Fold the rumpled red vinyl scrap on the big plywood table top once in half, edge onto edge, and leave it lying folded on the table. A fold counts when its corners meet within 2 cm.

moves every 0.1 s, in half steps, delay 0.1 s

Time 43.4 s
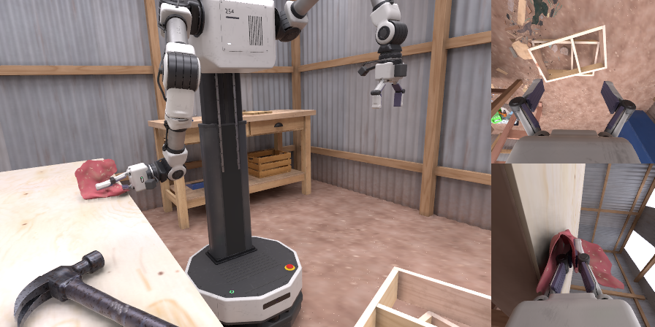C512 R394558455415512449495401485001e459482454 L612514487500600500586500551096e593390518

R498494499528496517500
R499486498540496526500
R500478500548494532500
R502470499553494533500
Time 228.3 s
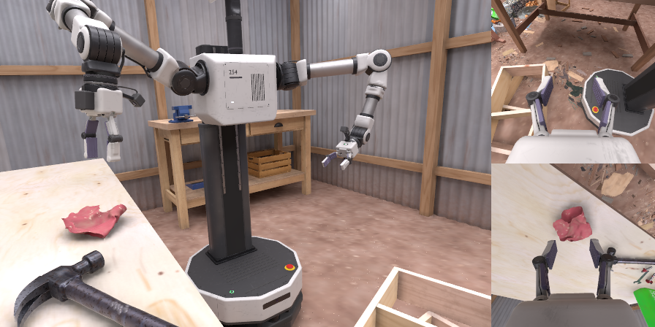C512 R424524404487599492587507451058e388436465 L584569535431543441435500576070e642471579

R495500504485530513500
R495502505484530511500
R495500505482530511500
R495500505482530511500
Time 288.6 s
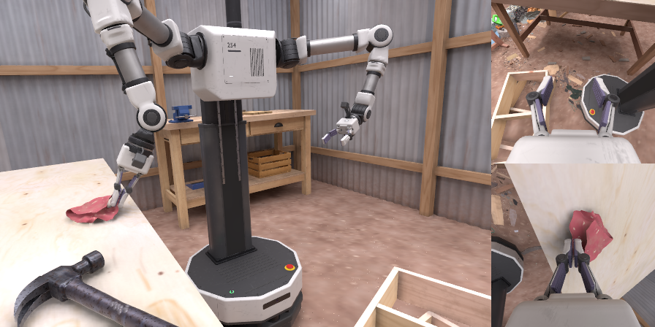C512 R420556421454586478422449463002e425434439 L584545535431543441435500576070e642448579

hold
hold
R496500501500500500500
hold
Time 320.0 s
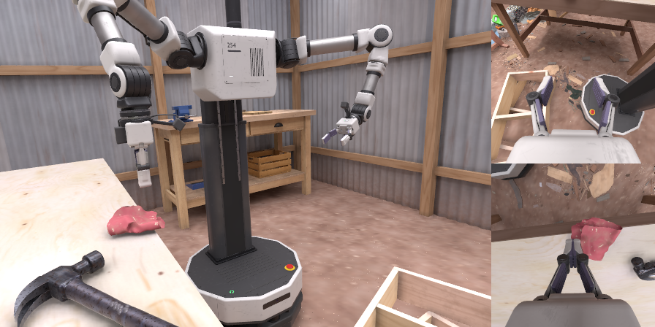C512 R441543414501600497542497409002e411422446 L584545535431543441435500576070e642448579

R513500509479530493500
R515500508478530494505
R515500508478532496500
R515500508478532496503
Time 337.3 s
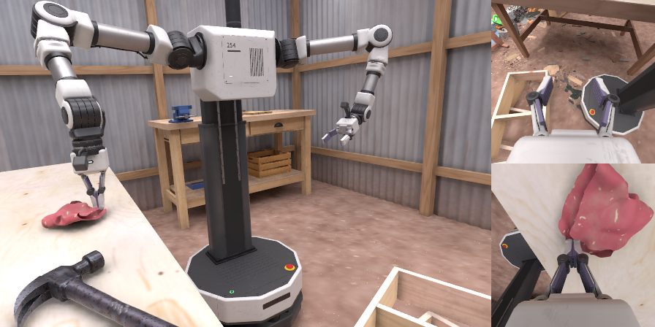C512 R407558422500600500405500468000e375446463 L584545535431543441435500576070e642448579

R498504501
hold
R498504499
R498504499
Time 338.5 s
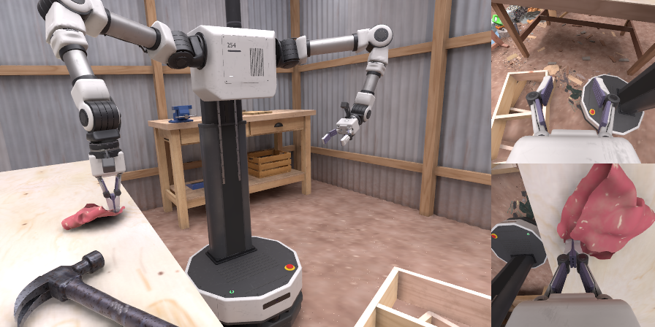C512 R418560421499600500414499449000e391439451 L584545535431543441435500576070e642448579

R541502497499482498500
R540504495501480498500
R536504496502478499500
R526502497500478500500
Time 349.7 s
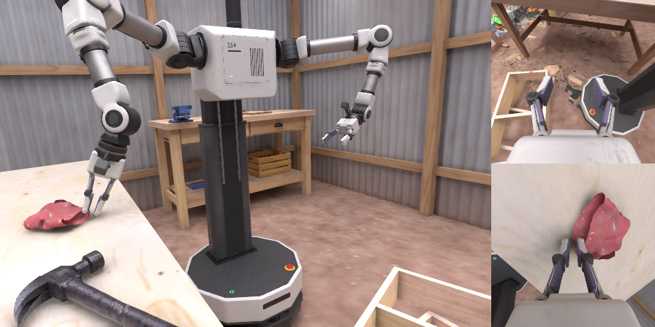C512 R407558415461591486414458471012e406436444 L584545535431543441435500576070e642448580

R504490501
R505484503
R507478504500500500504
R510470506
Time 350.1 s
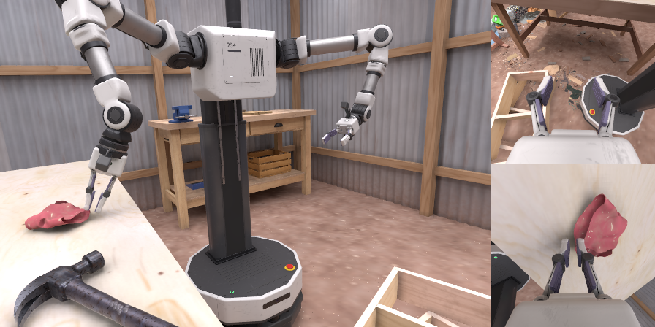C512 R409555415461591486414458471011e405435444 L584545535431543441435500576070e642448580

R512468505
R507480504
R501494502
hold
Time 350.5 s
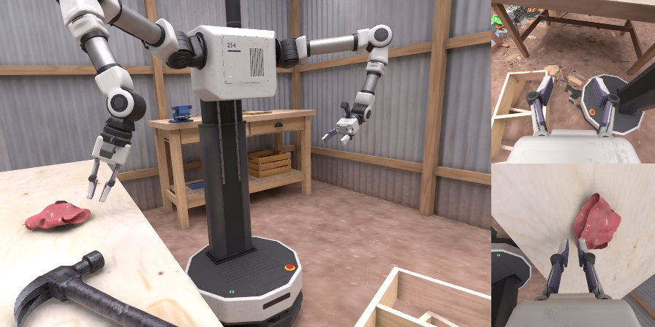C512 R411549417461591486414458471016e403431446 L584545535431543441435500576070e642448579

hold
hold
hold
R495486505503500497510
R492468508504500493540
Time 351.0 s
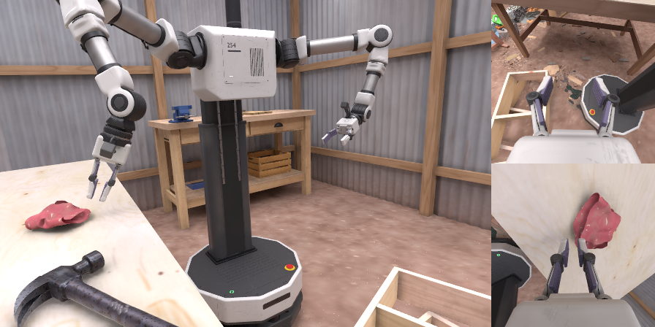C512 R411549417461591486414458471016e403431446 L584545535431543441435500576070e642448579

R491452511504500491540
R489442511504500491540
R487442514503500489532
R488452516505500486500
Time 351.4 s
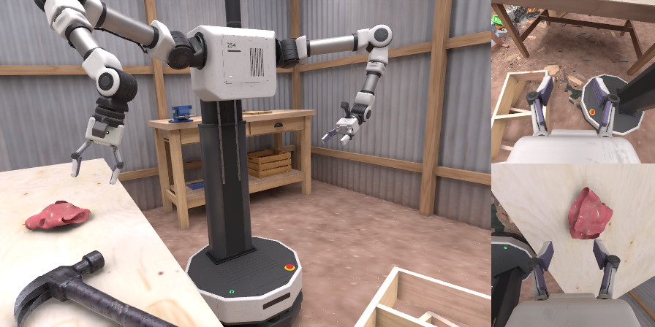C512 R410538419467594489411465470081e386431457 L584545535431543441435500576070e642448580

R493476512504500491500
R495496505
hold
hold
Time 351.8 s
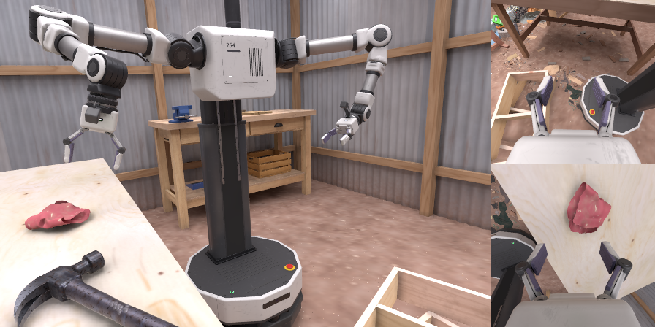C512 R409533421473596490409471469089e370445469 L584545535431543441435500576070e642448580

R498500501
R496500501
hold
hold
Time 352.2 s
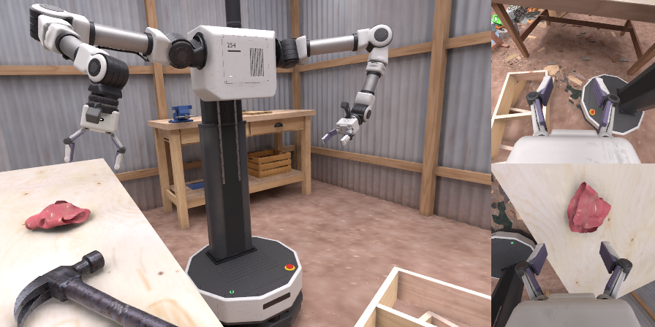C512 R409533421472596491409471469089e370444469 L584545535431543441435500576070e642448579

hold
hold
hold
hold
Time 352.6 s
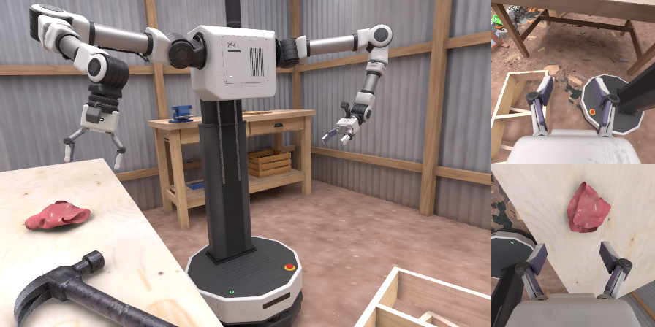C512 R409533421472596491410471469090e370444469 L584545535431543441435500576070e642448579

hold
hold
hold
hold
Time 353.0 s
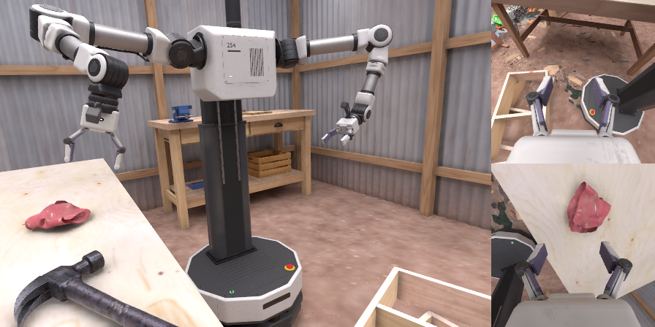C512 R409533421472596491410471469090e370444469 L584545535431543441435500576070e642448579

done
